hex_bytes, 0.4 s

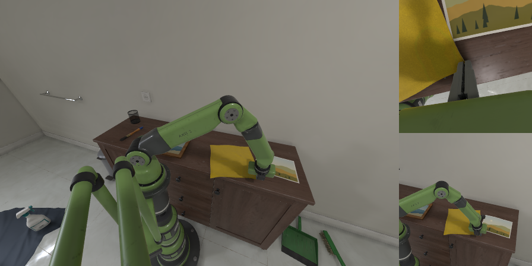R 312 602 441, 22 94 25, 94 -13 -32, 2. Camera 604, 0 57 82, 100 0 0

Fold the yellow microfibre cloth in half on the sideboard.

8C97A8844800800800FE1
